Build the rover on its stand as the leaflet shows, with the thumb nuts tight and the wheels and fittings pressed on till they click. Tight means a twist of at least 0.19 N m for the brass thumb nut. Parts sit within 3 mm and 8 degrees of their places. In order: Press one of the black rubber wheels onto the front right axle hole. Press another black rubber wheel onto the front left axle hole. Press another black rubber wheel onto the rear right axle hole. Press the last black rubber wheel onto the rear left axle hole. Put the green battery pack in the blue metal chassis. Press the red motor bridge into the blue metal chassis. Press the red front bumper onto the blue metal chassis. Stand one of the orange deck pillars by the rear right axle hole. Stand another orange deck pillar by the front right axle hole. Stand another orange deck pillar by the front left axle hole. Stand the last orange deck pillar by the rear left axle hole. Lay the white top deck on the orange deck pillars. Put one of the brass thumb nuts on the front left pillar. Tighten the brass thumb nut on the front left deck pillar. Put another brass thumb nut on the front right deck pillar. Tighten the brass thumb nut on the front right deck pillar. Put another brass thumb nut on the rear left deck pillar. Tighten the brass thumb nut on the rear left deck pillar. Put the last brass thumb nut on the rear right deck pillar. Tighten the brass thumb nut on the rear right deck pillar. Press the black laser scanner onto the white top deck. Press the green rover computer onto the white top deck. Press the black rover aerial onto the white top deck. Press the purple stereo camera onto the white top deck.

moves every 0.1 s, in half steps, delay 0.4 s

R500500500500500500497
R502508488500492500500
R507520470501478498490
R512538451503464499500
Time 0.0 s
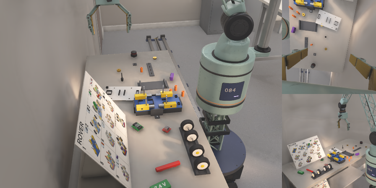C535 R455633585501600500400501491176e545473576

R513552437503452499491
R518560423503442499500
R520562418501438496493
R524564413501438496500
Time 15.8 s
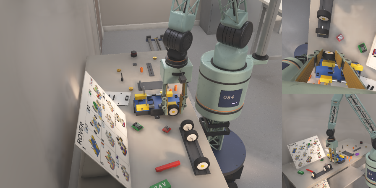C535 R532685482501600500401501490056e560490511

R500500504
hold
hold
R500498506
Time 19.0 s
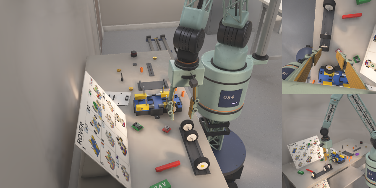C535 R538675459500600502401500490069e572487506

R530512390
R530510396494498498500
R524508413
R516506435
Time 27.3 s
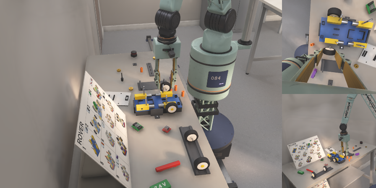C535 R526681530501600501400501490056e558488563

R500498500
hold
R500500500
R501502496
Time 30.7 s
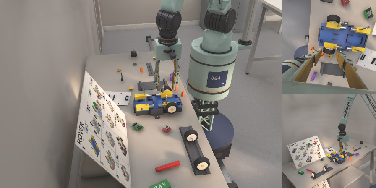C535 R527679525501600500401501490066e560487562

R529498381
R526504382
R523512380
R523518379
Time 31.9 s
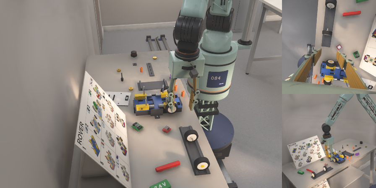C535 R539669464501600503400501490070e573498534

R523526385
R523528385
R523526391
R521522410496498500505
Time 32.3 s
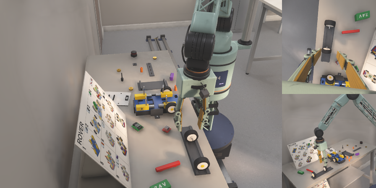C535 R544673440501600503400501490073e574509519

R517518432
R509510463494500500500
R505504487494500500497
R500500500
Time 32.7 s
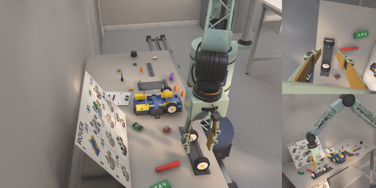C535 R549678416501600503400501491073e576522504

hold
hold
hold
hold
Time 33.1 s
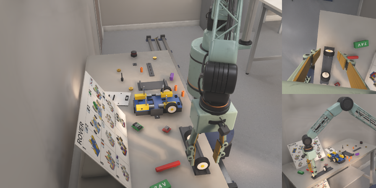C535 R551680407501600502401501490078e578528498

hold
R498516499
R498530499
R497538501
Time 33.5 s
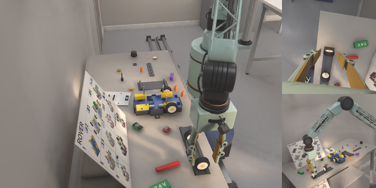C535 R551680407501600500401501490075e578527499

R499530502500502500500
R499518502
R500508500
hold
R500500500500500500469
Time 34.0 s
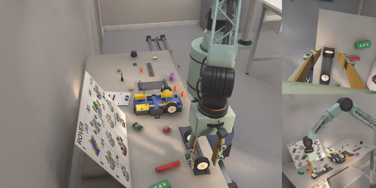C535 R551685407501600501401501490075e577530497

hold
hold
hold
hold
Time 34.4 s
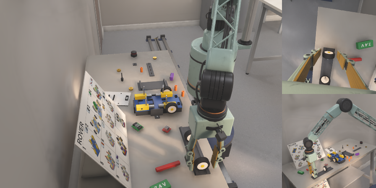C535 R551688407501600500400501491075e576531496

hold
hold
hold
R500478500
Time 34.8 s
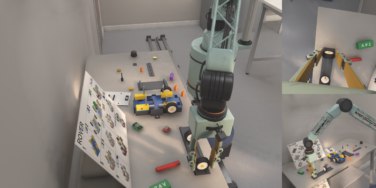C535 R551688407501600501400501491057e576531496

R501462498
R500466500
hold
hold
hold
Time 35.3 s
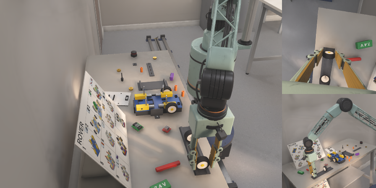C535 R551685407501600500400501491056e577530497

R484498522
R464498546
R443494573
R433494588
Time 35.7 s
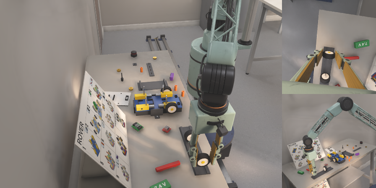C535 R551683407501600501400501491056e577528498

R427492599
R425490600
R425490600
R429494600
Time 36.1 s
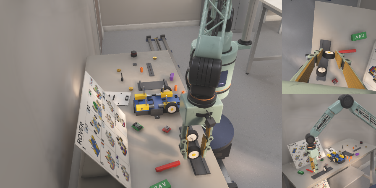C535 R542682418501600499400501490056e573524503

R429494600
R427496601
R425498600
R425502600
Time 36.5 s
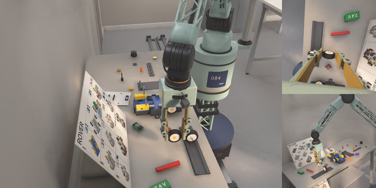C535 R528681437502600498400502490056e564515516

R429508595
R433514588
R449522569
R464524544
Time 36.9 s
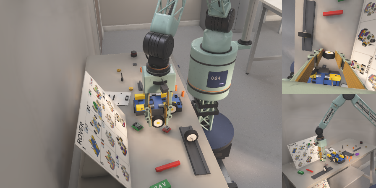C535 R511680461502600499400502490056e555509528

R484518520
hold
hold
hold
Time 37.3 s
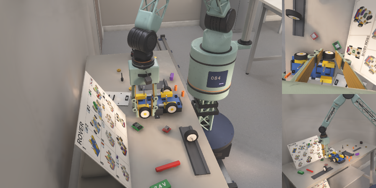C535 R498683478502600499400502491056e545508537

R497502501
R494502504
hold
R499500504
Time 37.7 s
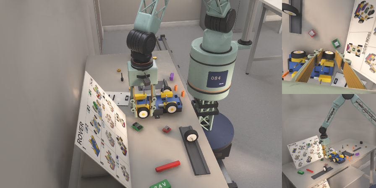C535 R497685479501600501400501491056e544509536

R499500508
R498500512
R498498510
hold
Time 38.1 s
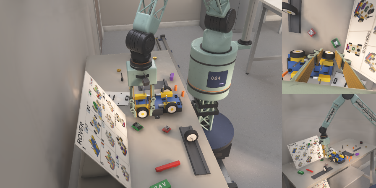C535 R496685480501600500400501490056e543509537

hold
hold
R499500504
R498500510
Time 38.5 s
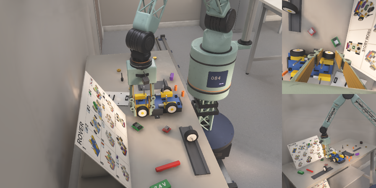C535 R496685481501600500400501491056e543508538

R499500515
R499500515
R500500511500500500500
hold
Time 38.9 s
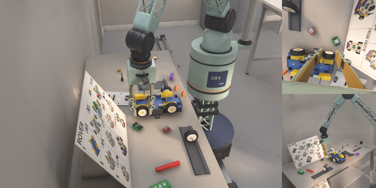C535 R496685482501600501400501491056e543508538

hold
R501502503
R503502499502500501515
R503502499502500501510
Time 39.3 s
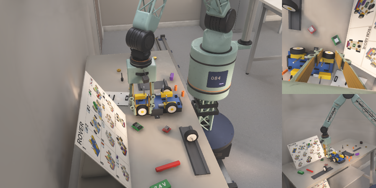C535 R496685483501600499400501491056e543507539

hold
R500500500
hold
hold
R502476501
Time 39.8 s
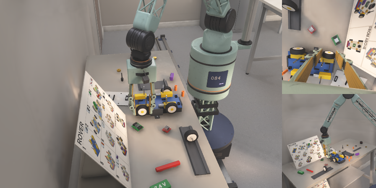C535 R496685483501600500400501491063e543508539

R504450500500500500504
R524434486
R547442464
R574468444501500498500
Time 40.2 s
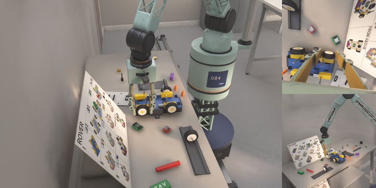C535 R496685483501600501400501491066e543508539

R589494432
R593512426
R595512428501498498503
R596510431
